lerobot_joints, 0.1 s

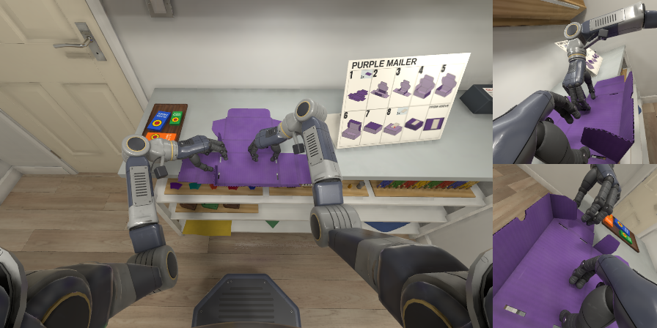R joints -3 40 -2 61 37 -92 -75, 548 -64 817, 1 0 -100, 11 99 0, 42, tips 16 18 124, 24 75 125, 6 75 125, -10 41 63, -21 40 57. L joints 3 21 14 82 60 -92 -61, 495 98 863, 3 -51 -86, -50 74 -45, 45, tips 15 -17 124, 24 -78 126, 6 -78 125, -10 -40 66, -21 -39 60. Torso joints 565. Base. Head 0 55. Camera 102 0 1416, 57 0 -82, 0 -100 0
{"right_j1.pos": -3.0, "right_j2.pos": 40.4, "right_j3.pos": -1.6, "right_j4.pos": 61.1, "right_j5.pos": 37.3, "right_j6.pos": -92.5, "right_j7.pos": -74.5, "right_grip.pos": 44, "right_thumb_x.pos": 16.0, "right_thumb_y.pos": 17.8, "right_thumb_z.pos": 123.8, "right_index_x.pos": 23.7, "right_index_y.pos": 74.8, "right_index_z.pos": 124.7, "right_middle_x.pos": 6.3, "right_middle_y.pos": 75.4, "right_middle_z.pos": 124.7, "right_ring_x.pos": -9.8, "right_ring_y.pos": 40.5, "right_ring_z.pos": 63.3, "right_little_x.pos": -21.4, "right_little_y.pos": 39.5, "right_little_z.pos": 57.0, "left_j1.pos": 2.5, "left_j2.pos": 21.2, "left_j3.pos": 14.0, "left_j4.pos": 82.3, "left_j5.pos": 60.3, "left_j6.pos": -91.8, "left_j7.pos": -61.5, "left_grip.pos": 47, "left_thumb_x.pos": 15.3, "left_thumb_y.pos": -17.3, "left_thumb_z.pos": 124.3, "left_index_x.pos": 23.9, "left_index_y.pos": -77.6, "left_index_z.pos": 125.7, "left_middle_x.pos": 6.2, "left_middle_y.pos": -77.7, "left_middle_z.pos": 125.3, "left_ring_x.pos": -10.0, "left_ring_y.pos": -40.2, "left_ring_z.pos": 65.6, "left_little_x.pos": -21.1, "left_little_y.pos": -39.2, "left_little_z.pos": 59.8, "t1.pos": 565.1, "forward.pos": 0.0, "left.pos": 0.0, "turn_left.pos": 0.0, "pan.pos": 0.1, "tilt.pos": 55.1}

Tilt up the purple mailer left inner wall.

{"right_j1.pos": -2.9, "right_j2.pos": 39.7, "right_j3.pos": -1.5, "right_j4.pos": 59.9, "right_j5.pos": 37.4, "right_j6.pos": -91.3, "right_j7.pos": -75.7, "right_grip.pos": 42, "right_thumb_x.pos": 15.0, "right_thumb_y.pos": 19.9, "right_thumb_z.pos": 123.9, "right_index_x.pos": 23.7, "right_index_y.pos": 75.6, "right_index_z.pos": 125.1, "right_middle_x.pos": 6.3, "right_middle_y.pos": 74.4, "right_middle_z.pos": 124.6, "right_ring_x.pos": -9.8, "right_ring_y.pos": 40.6, "right_ring_z.pos": 64.1, "right_little_x.pos": -20.9, "right_little_y.pos": 39.8, "right_little_z.pos": 57.6, "left_j1.pos": 3.8, "left_j2.pos": 15.0, "left_j3.pos": 16.5, "left_j4.pos": 87.3, "left_j5.pos": 62.3, "left_j6.pos": -86.2, "left_j7.pos": -65.4, "left_grip.pos": 48, "left_thumb_x.pos": 15.5, "left_thumb_y.pos": -16.9, "left_thumb_z.pos": 124.3, "left_index_x.pos": 23.9, "left_index_y.pos": -77.5, "left_index_z.pos": 125.7, "left_middle_x.pos": 6.2, "left_middle_y.pos": -77.8, "left_middle_z.pos": 125.4, "left_ring_x.pos": -10.1, "left_ring_y.pos": -40.2, "left_ring_z.pos": 65.5, "left_little_x.pos": -21.5, "left_little_y.pos": -39.2, "left_little_z.pos": 60.1, "t1.pos": 564.3, "forward.pos": 0.0, "left.pos": 0.1, "turn_left.pos": 0.0, "pan.pos": 0.1, "tilt.pos": 55.1}
